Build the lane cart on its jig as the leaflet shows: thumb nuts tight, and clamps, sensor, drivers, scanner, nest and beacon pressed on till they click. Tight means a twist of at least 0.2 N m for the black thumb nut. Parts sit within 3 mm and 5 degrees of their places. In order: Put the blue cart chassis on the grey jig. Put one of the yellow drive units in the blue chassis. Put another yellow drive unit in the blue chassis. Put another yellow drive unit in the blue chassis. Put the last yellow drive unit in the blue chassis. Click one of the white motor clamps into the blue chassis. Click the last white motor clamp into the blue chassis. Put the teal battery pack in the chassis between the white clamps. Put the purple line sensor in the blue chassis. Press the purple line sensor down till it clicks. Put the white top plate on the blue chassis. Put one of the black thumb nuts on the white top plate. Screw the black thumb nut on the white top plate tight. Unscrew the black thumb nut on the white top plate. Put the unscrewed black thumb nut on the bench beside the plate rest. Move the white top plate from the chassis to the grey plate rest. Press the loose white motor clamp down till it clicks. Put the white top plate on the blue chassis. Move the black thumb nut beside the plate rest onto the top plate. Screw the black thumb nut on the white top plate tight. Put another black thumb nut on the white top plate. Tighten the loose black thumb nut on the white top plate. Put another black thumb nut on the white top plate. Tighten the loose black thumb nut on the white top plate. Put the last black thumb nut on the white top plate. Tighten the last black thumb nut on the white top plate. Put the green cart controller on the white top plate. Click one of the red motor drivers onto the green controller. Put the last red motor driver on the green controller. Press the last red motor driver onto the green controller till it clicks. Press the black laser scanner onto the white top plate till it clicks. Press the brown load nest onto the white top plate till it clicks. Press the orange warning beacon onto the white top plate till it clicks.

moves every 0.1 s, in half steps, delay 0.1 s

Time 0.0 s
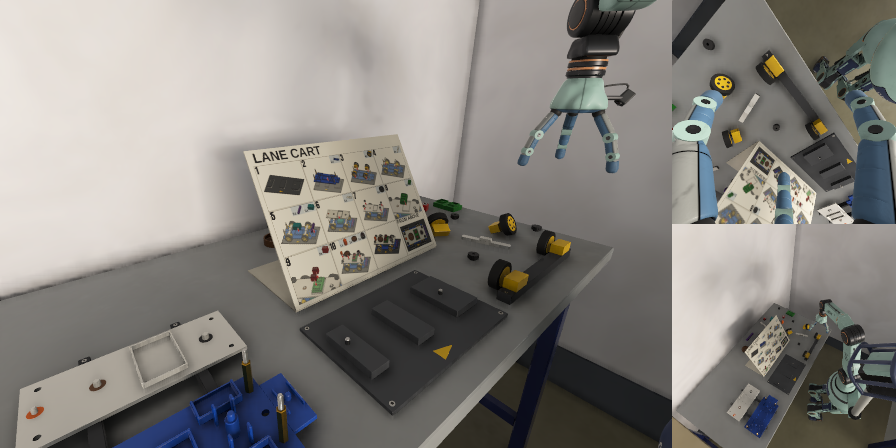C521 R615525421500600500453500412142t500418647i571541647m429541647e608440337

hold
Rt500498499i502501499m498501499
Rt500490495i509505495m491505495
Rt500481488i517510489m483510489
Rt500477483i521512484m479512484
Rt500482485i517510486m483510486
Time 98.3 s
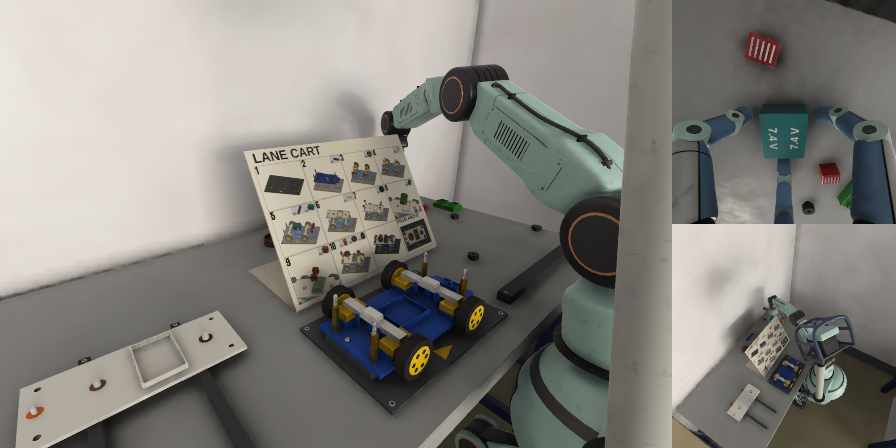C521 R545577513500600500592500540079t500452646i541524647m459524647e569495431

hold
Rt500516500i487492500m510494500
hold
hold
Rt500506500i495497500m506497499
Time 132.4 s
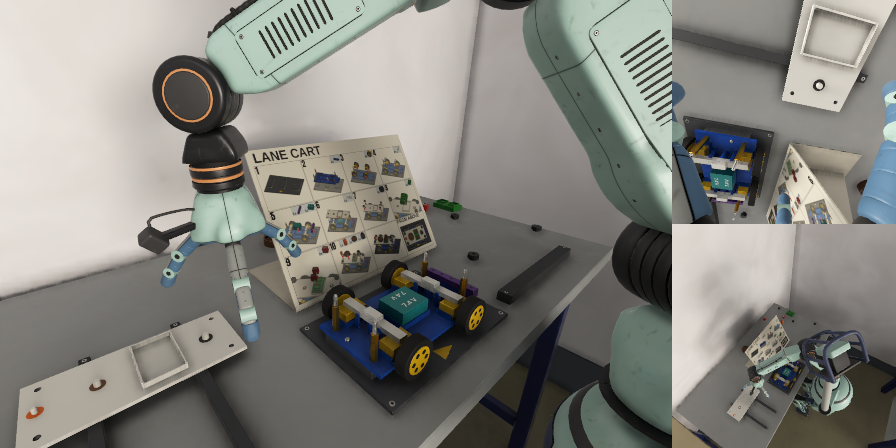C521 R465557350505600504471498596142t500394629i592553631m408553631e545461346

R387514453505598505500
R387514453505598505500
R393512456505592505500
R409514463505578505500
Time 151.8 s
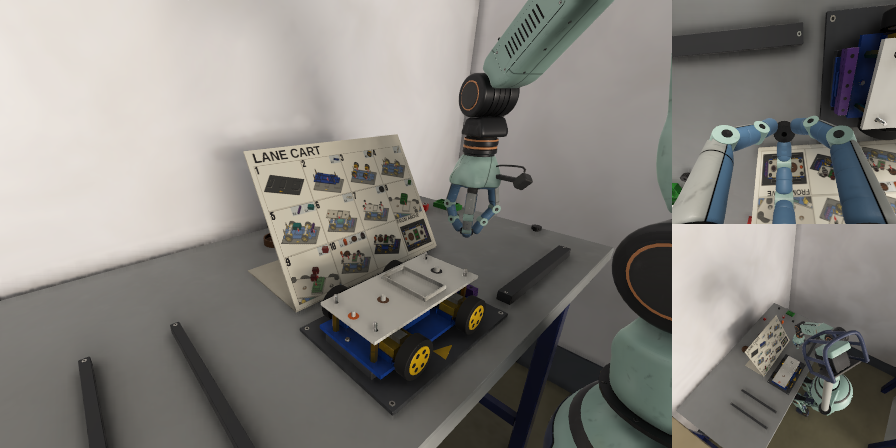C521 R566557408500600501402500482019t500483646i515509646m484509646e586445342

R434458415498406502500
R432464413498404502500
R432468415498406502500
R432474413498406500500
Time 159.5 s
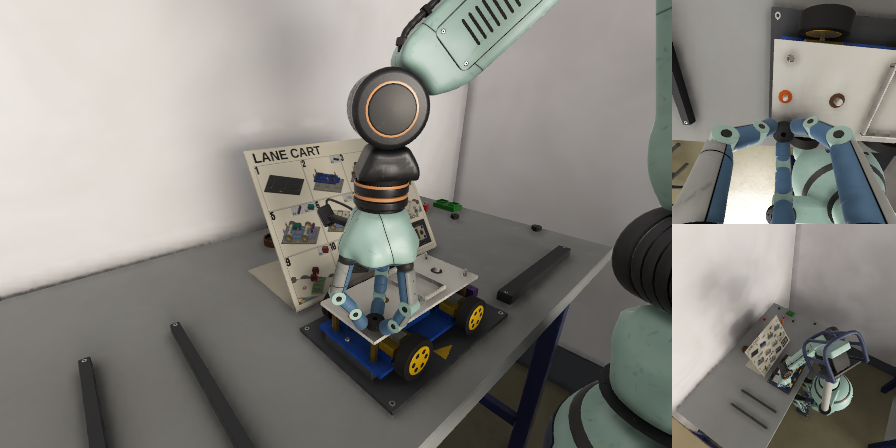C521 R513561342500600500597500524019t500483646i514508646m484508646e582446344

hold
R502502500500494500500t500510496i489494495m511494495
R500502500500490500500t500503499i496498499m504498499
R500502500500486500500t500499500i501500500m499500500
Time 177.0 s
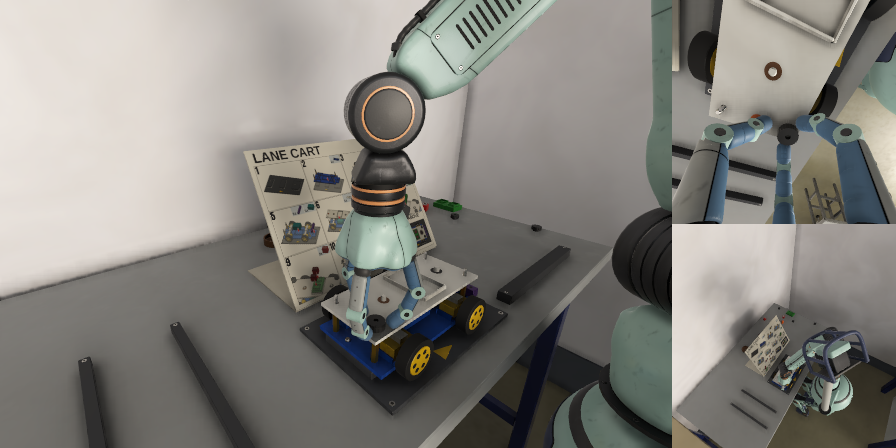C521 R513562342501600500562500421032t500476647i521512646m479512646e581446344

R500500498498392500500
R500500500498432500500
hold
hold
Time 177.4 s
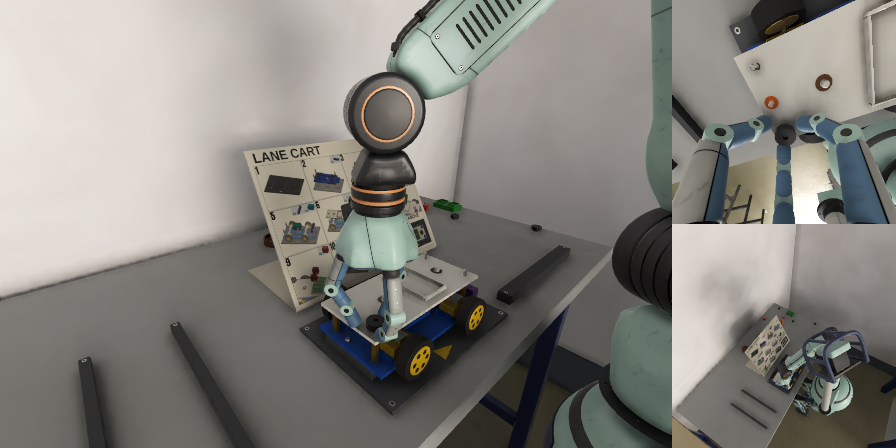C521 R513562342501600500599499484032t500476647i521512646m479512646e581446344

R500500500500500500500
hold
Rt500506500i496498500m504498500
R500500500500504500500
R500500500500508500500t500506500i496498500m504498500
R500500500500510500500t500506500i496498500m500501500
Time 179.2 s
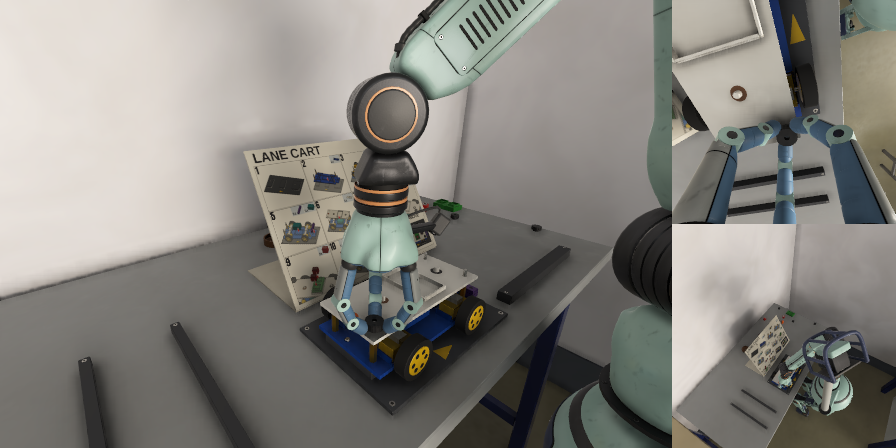C521 R513562343500600500481500402018t500487646i516507646m483512646e581446344

R498500500500614500500i482495491
R498500500500618500500
R498500502502618500500i481496491m514488492
R498500502502616500500
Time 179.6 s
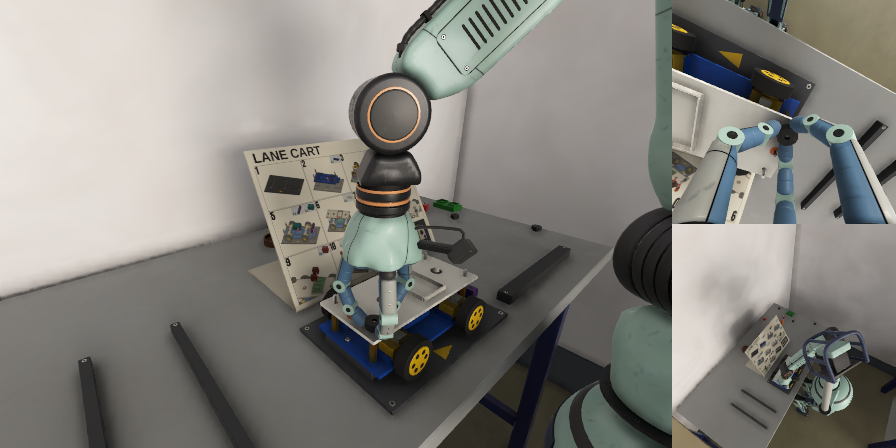C521 R514562342501600500407500463018t500487646i517507646m484512646e582446344

R498500502500616500500i480497490
R497500504500616500500
R497500504502616500500
R497500504502620500500i479498491m513488493
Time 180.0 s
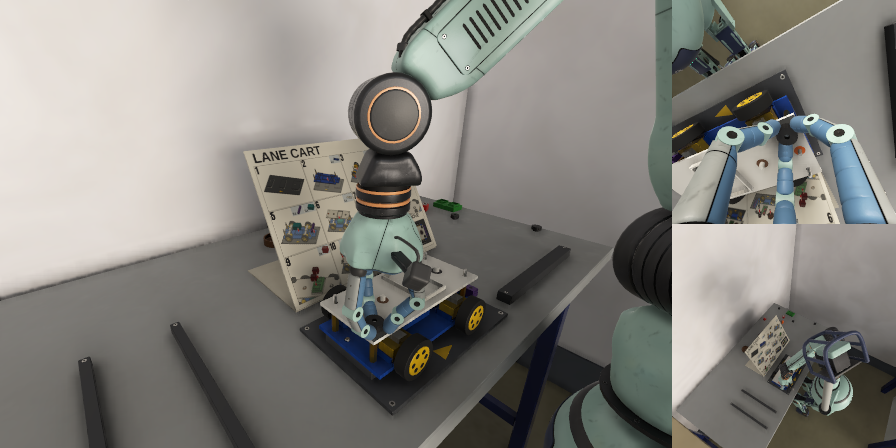C521 R514562341501600500407501537018t500487646i517507646m484511646e581446344

R497500505502618500500
R499500506500616500500
R499500504500616500500
R501500504502616500500
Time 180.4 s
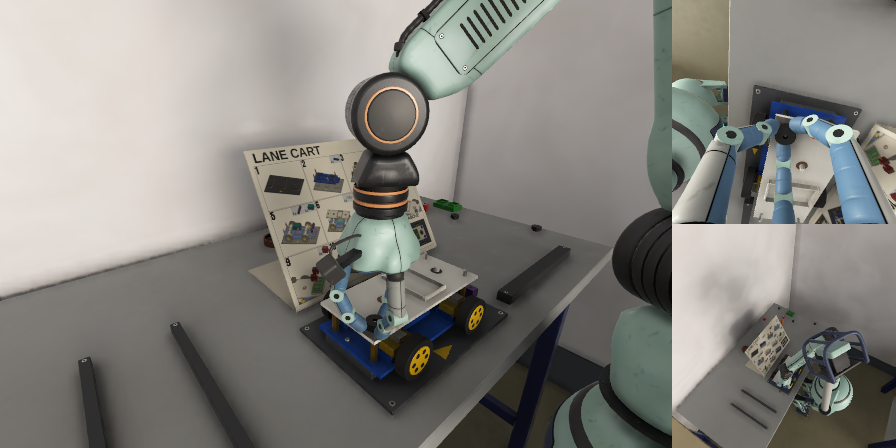C521 R513562341500600500471501596018t500485647i516507646m483509646e581446344

R501502504502618500500t501513493i481498491m515491492
R503502505502618498500
R503500505500616498500
R503500505500618500500
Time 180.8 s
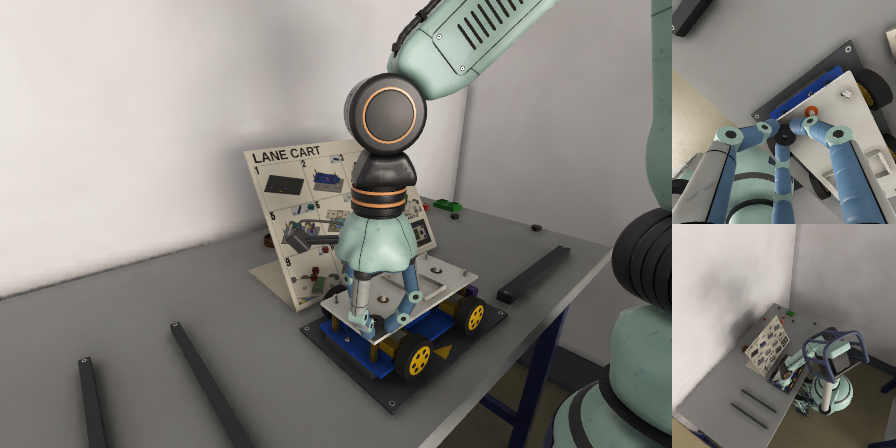C521 R512562341500600500556500583018t500485647i515508646m482508647e581446344

R504500503502608500500m517492491
R504500501502568498500
hold
R502500500500504500500i484495492m519493491
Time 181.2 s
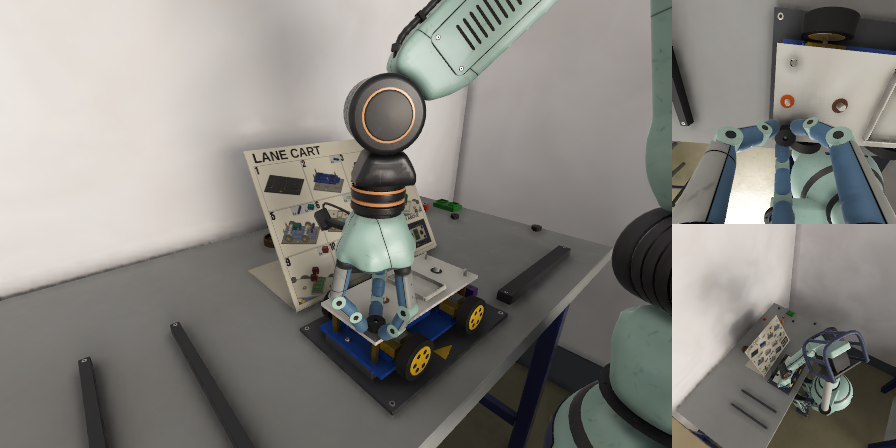C521 R512562342500600500597500524018t500486646i513509646m481509647e580446344

hold
R502500500500498500500t500509496i488496494m514495494
R502500500500494500500t500503499i495499498m505498498
R502500500500490500500t500499500i501501500m499500500
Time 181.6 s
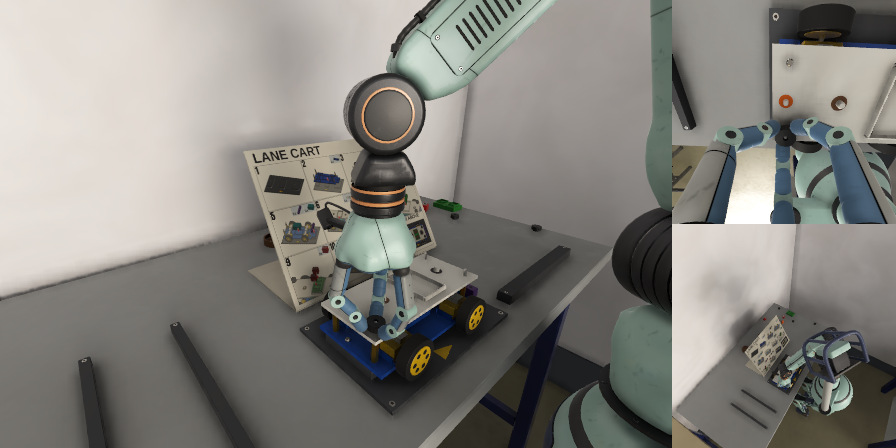C521 R512562342500600500597500522018t500486646i514509646m481509647e580446344

R502500498500486500500t500497500i503502500m497501500
R502500498500476500500t500495500i504503500m496502500
R502502498500440500500t500492500i506503500m496504500
R502500500500402500500t500492500i504501501m500502500
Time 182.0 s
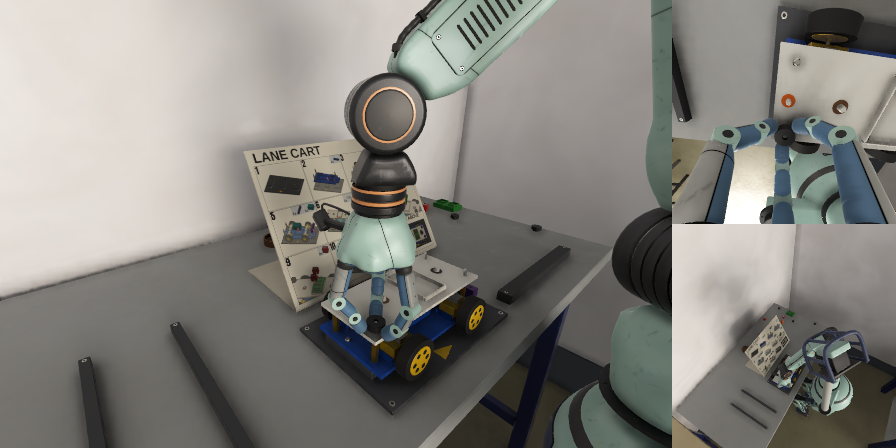C521 R513562342500600500594500534025t500482646i516511646m478510647e581446344

R502500500500386500500t500496500m503501500
R502500498500380500500
R500500498500382500500
R500500500498382500500
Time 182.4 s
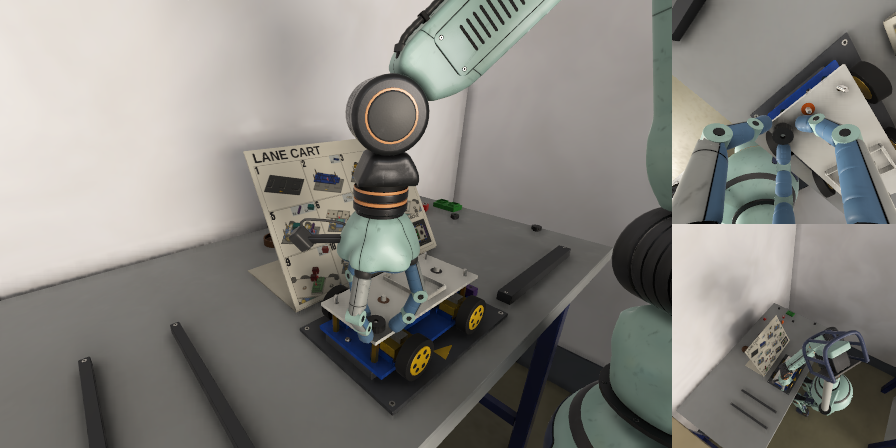C521 R513562342500600500541500591033t500476646i521512647m478512647e581446344

R502500502498384500500
R502500502500382500500
R502500500500384500500
R502500500498380500500
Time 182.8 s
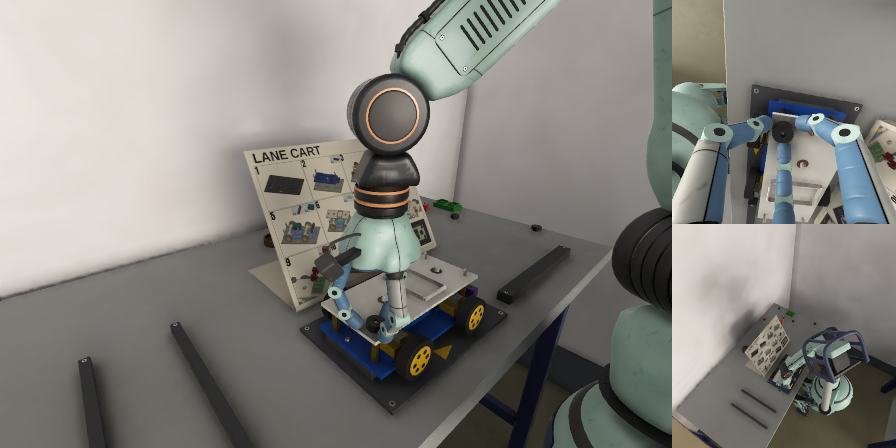C521 R513562342500600500455500589032t500476646i521512647m479512647e581446344

R500500502498382500500
R500500502500384500500
R500500502500384500500
R500500502500384500500
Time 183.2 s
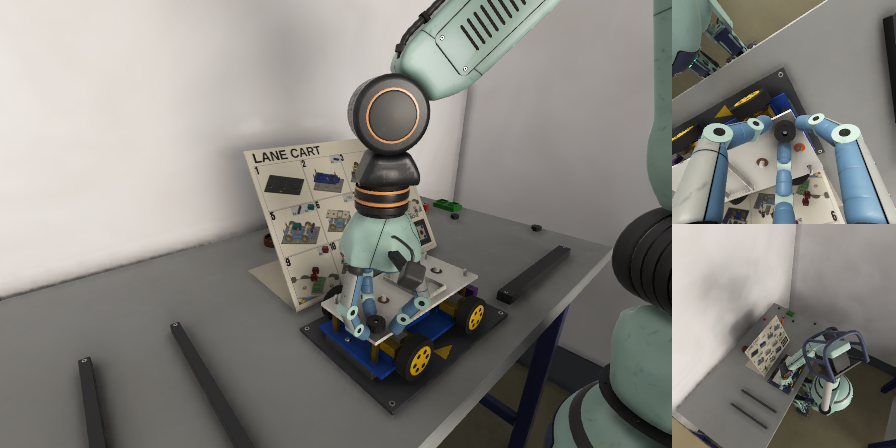C521 R514562342500600500402500520032t500476646i521512647m479512647e581446344

R500500502500382500500
R500500502500380500500
R498500502498380500500
R498500502498380500500
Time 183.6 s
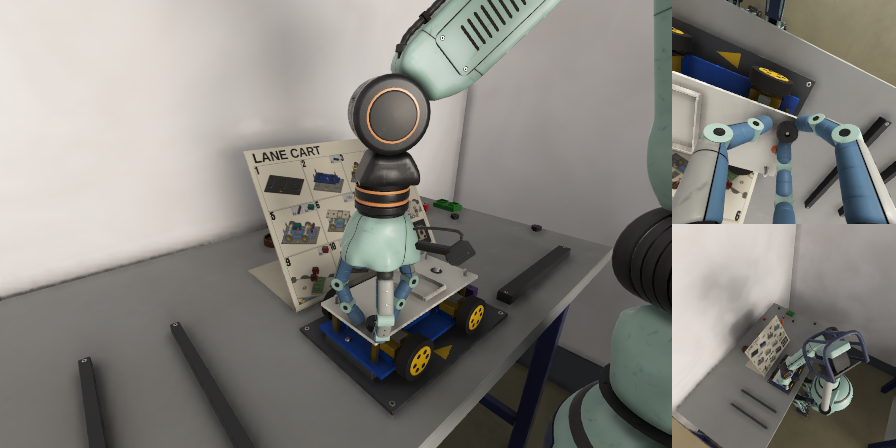C521 R513562342500600500423500437032t500476646i521512647m479512647e581446344

R498500500500382500500
R498500500500380500500
R498500500500380500500
R498500500500390500500
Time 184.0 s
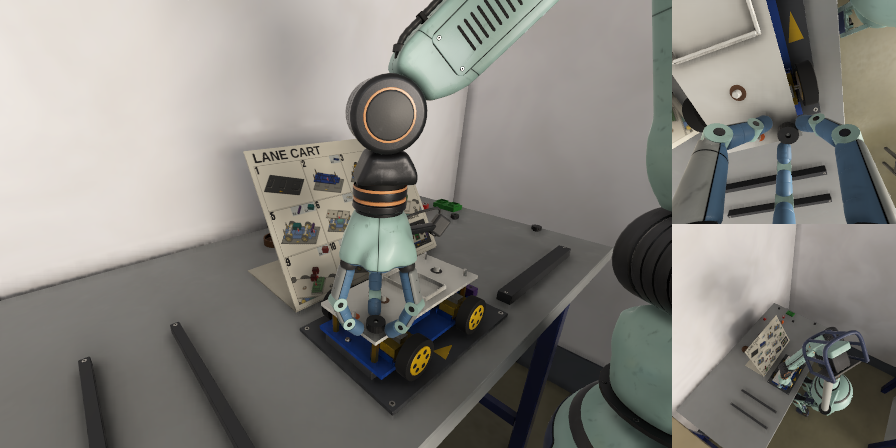C521 R513562343501600500513500401032t500476646i521512647m479512647e581446344

R500500498500432500500
R500500500500476500500
hold
hold
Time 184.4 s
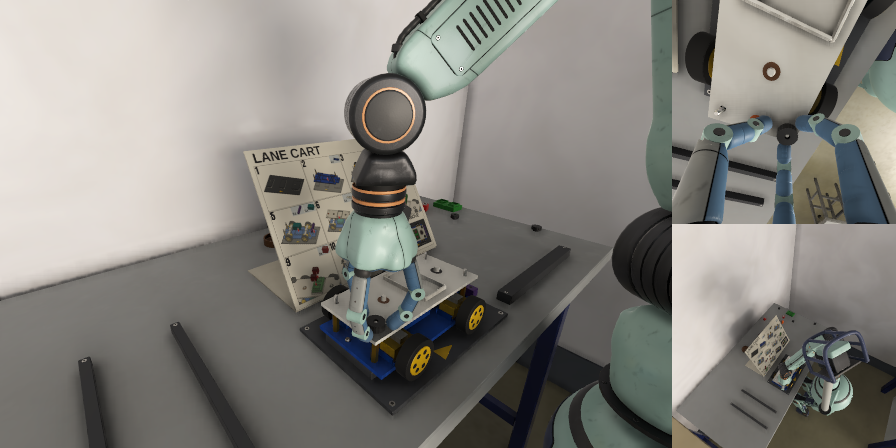C521 R513562342501600500552500415032t500476646i521512647m479512647e581446344

R500500500500506500500t500505500i495497499m505497499
R502500500500508500500
R502500500500510500500t500505500i495497500m505497500
R500500500500510500500t500505500i500501500m500500499
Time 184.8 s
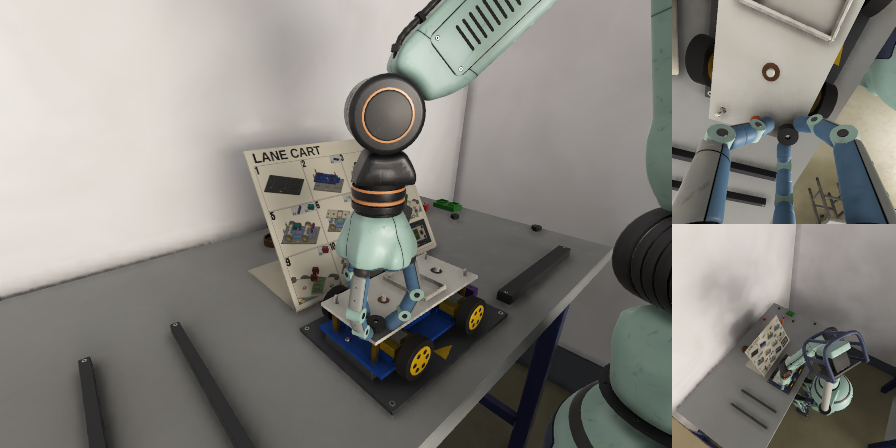C521 R513562343501600500550500413026t500480646i518510647m481511647e581446344

R500500500500514500500t500505500m500500499
R500502500500524500500t500505500i501501499m500500499
R500500500500556500500t500505500
R502500500500592500500t500501500i499499500
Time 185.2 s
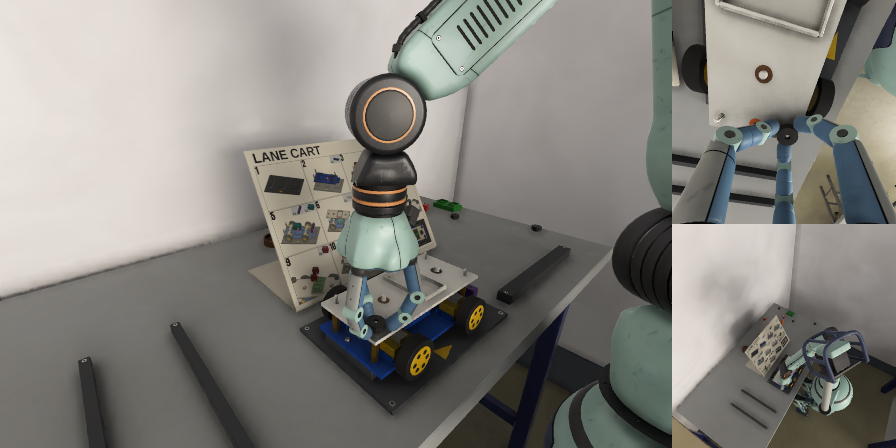C521 R513562343500600500539500408023t500485647i519511647m481511646e581446344

R502500500502608500500t500508496i488493495m511494495
R502500498502612500500t500516491i477488488m521488489
R500500498500610500500t500521487i470486481m526485483
R500500498500612500500m523487485
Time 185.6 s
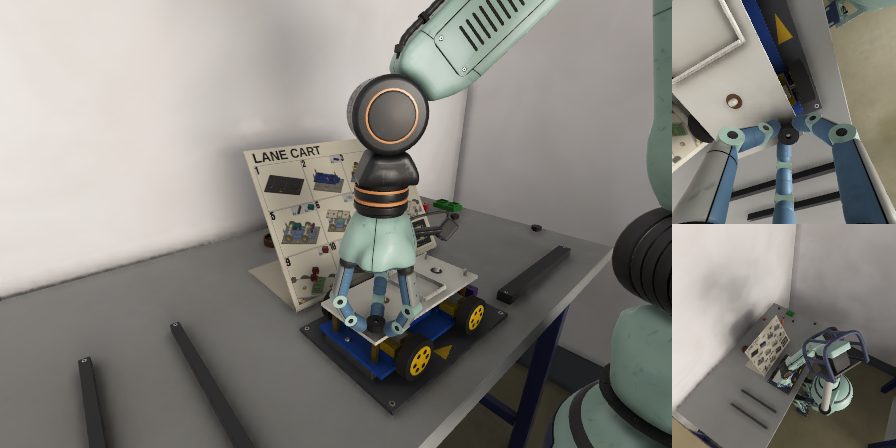C521 R513562343500600500455500411017t500488646i519507646m484508645e581446344

R498500498500610500500t500518488i471489482m524488485
R496498497500612500500t500517489i471493483
R496498497500610500500i471494484
R495498497502612500500
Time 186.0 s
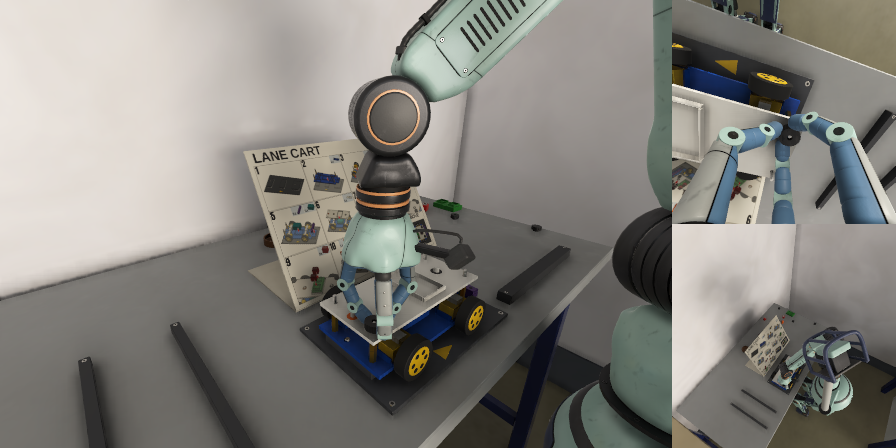C521 R514562342501600500403501474015t500490645i518504645m485507645e581446344

R494498499502610502500i470495483
R494498501502608502500
R493498503500584500500
R493498505500556500500t500517490i469497483
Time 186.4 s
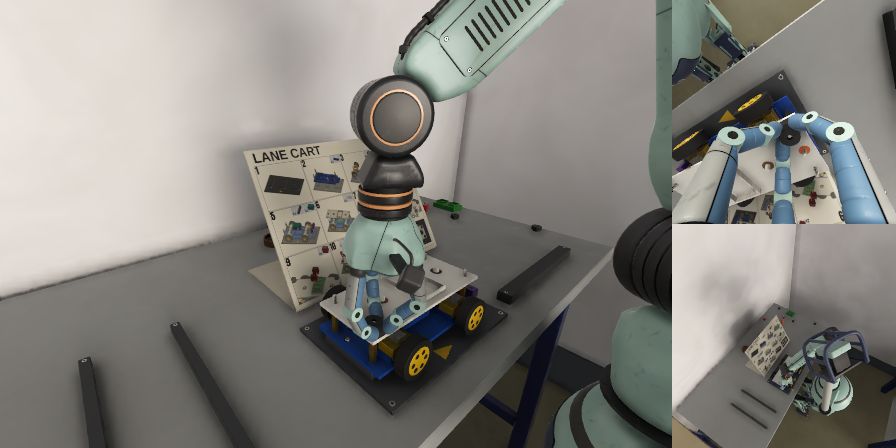C521 R514562341501600500411501545015t500490645i518504645m485507645e581446344

R493498505502544502500
R495498505502542502500
R494498507500542500500
R494500507500542500500t501517490i468498482m524488484
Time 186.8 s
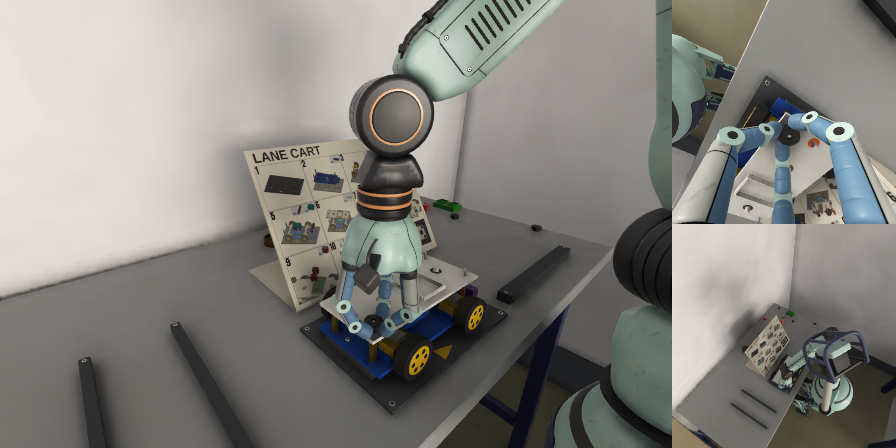C521 R514562341500600500433500574015t500489645i518504645m485507645e581446344

R494500507502540500500
R496500507502540500500
R496500507500540500500
R496500507500542500500
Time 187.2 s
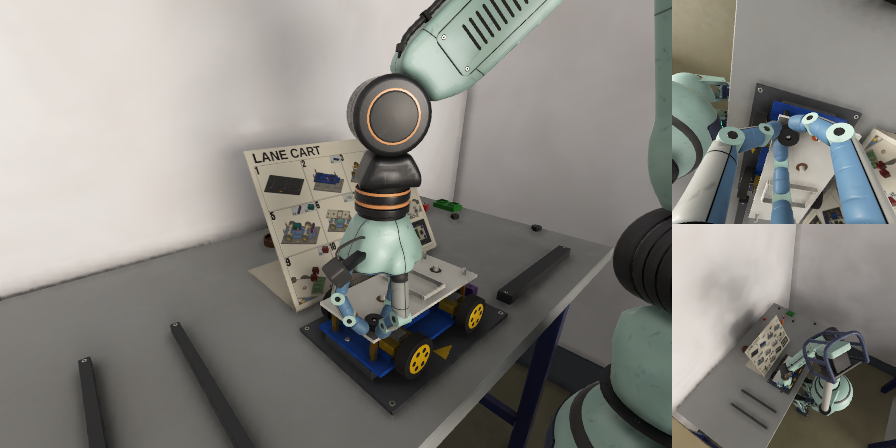C521 R514562341501600500459500591015t500489645i517505645m484504644e581446344

R498500508502542500500
R498500508502542500500t501516490i469497483m526491484
R498500508500542500500
R498500508500540500500
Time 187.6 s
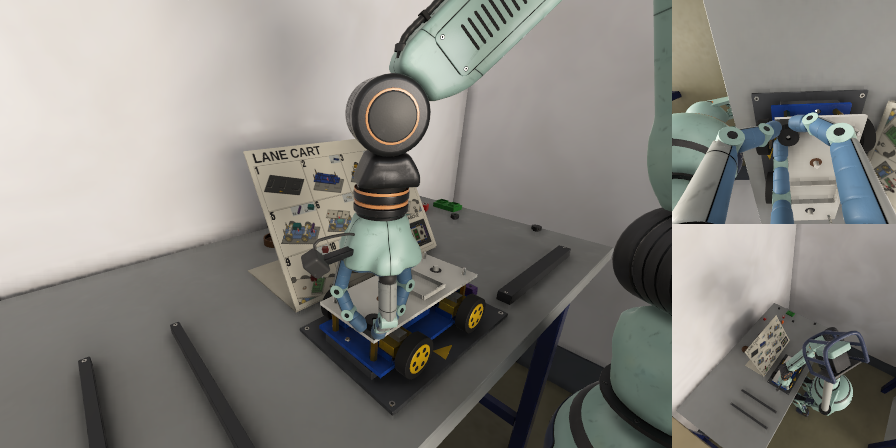C521 R513562341501600500490500599015t500489645i517505645m484505645e581446344

R500500508502528500500
R500500508502518500500
R500500508500514500500t501516491i468499482m526490483
R500500508500514500500
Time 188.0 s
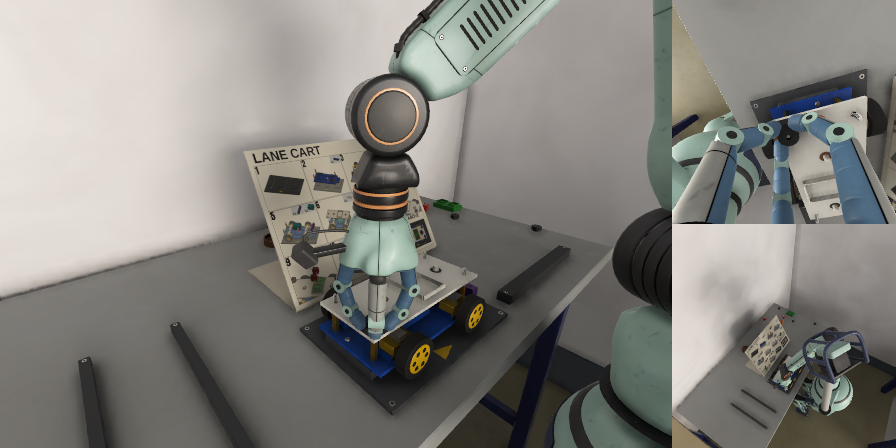C521 R513562341501600500512500599015t500488645i518504645m484505645e581446344

R500500508502514500500
R500500508502514500500
R500500508500514500500t501516491i467500482
R500500508500514500500
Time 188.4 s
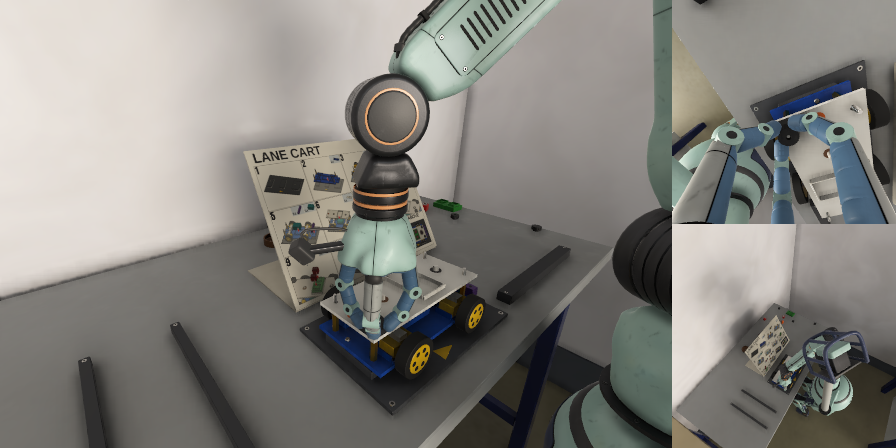C521 R513562341500600500523500597015t500488645i518504645m484506645e581446344

R500500508500514500500
R500500508502514500500t501515491i466502482
R500500508502514500500
R500500502498494500500t501515492m525488484
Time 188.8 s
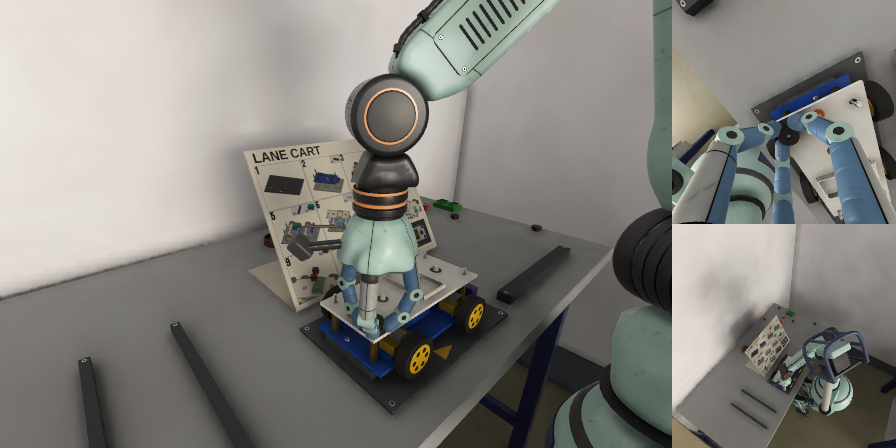C521 R513562341500600500532500595015t500488645i518503645m485507645e581446344

hold
R501500504500496500500
hold
Rt501514492m527489482
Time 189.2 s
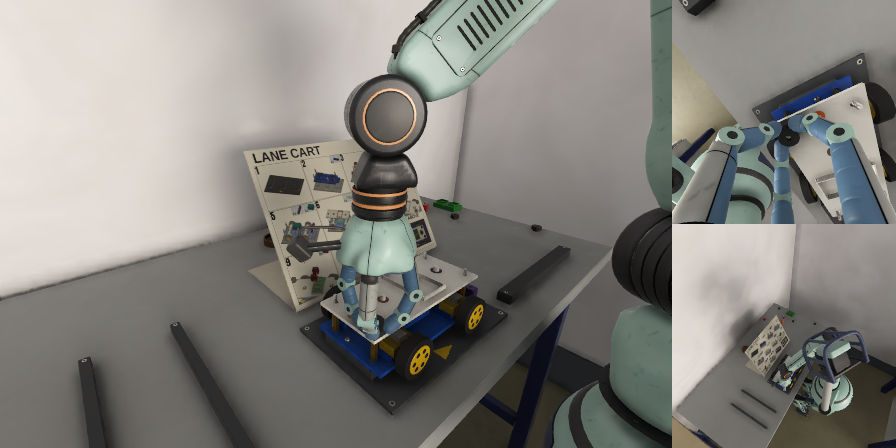C521 R513562340500600499530501595015t500489645i517505645m484506645e580446344

R501498504502508500500
R499498504502524500500
R499498506502536500500t501514492m526489483
R499498506502540500500
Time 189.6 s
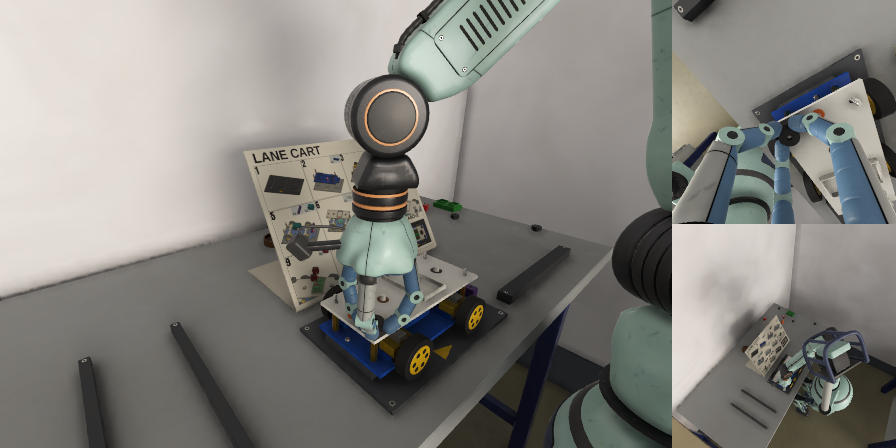C521 R513562340500600500538500592015t500489645i517505645m484507645e580446344

R499498506502540500500
R499498506500540500500
R499498506500532500500
hold
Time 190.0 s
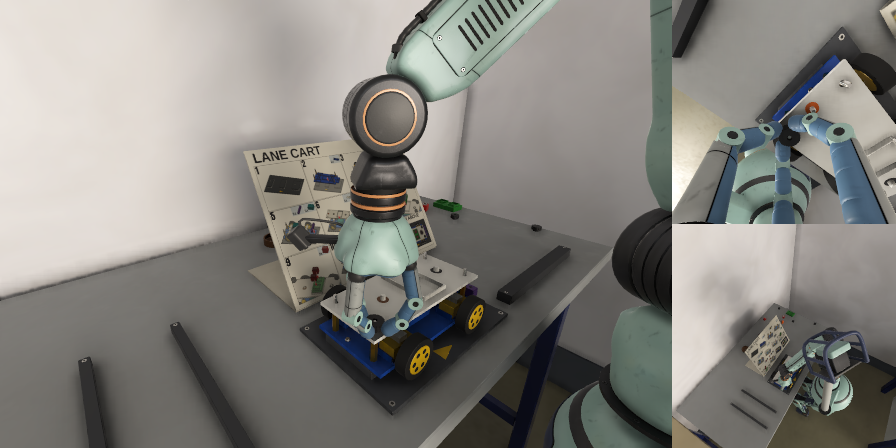C521 R512562340500600500564500577015t500489645i517504645m484508645e580446344

R501498504502504500500t501513492i467502482m525485483
hold
hold
R501498506500518500500
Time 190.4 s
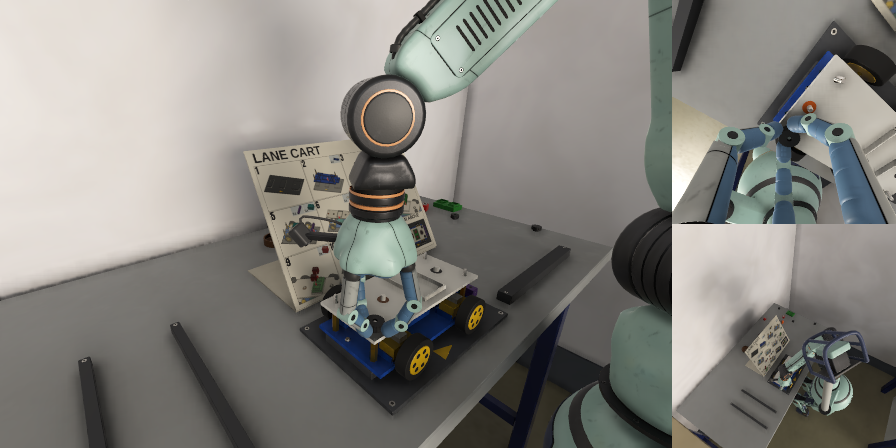C521 R512562340500600500569500573015t500490644i516504645m483509645e580446344

R501498506500538500500t501513493i468503483m527485482
R503498507500544500500t501510495i469502483m530490481
R505498507500544500500t501508496i472500483m526499485
R509498504500546500500t500513492i482490487m518501492
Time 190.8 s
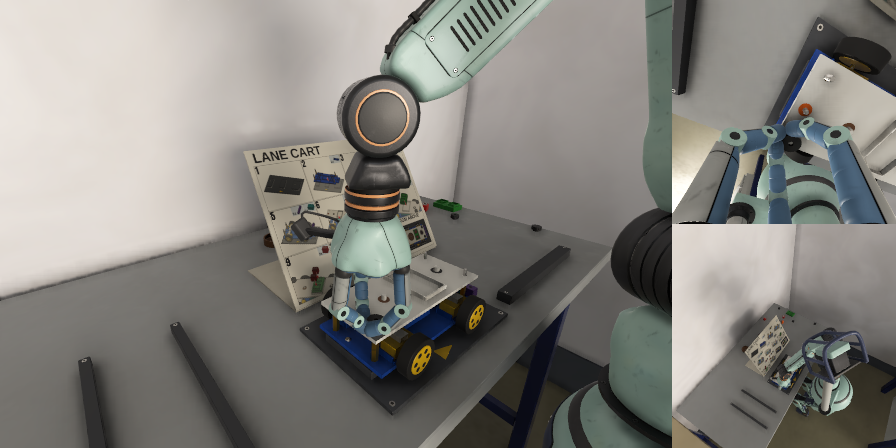C521 R510562341500600500583500556001t500495642i508504642m490495639e579446344

R510500502502542500500t500513493m517500492
R512500502502526498500
Rm518500491
Rt500514491i483494489
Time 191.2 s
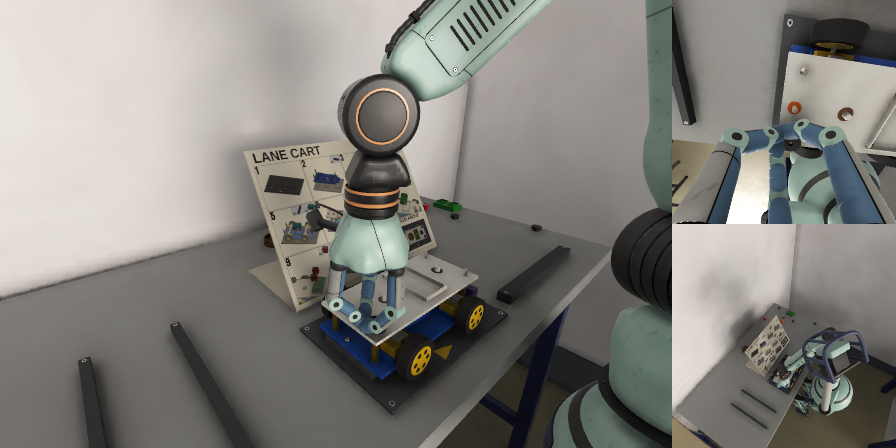C521 R510562342499600500595501530000t500496642i506500641m491495640e579446344

Rt500492504i503506506m499511507
hold
R508502500i501505504m501511506
Rt500497501i501505501m503511504
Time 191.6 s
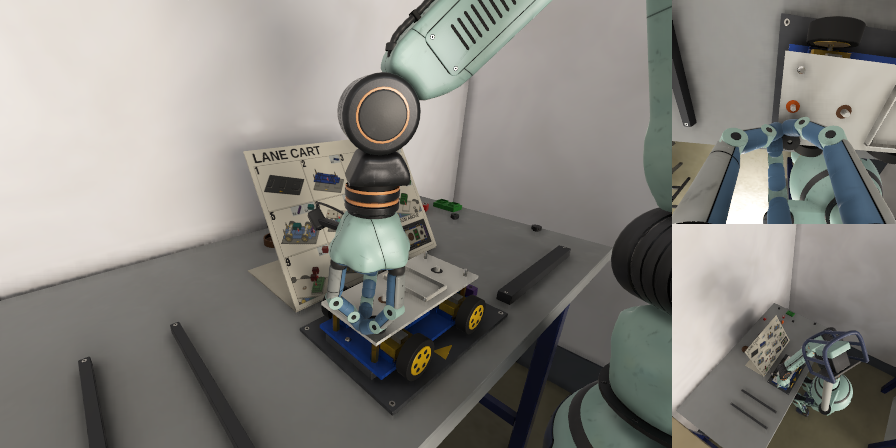C521 R510562342500600501596500529006t500491645i510501645m489493642e580446344

Ri500504500m504511504
Rm505510504
Rm506510503
R506502501500496500500t500487500i508509500m489514502
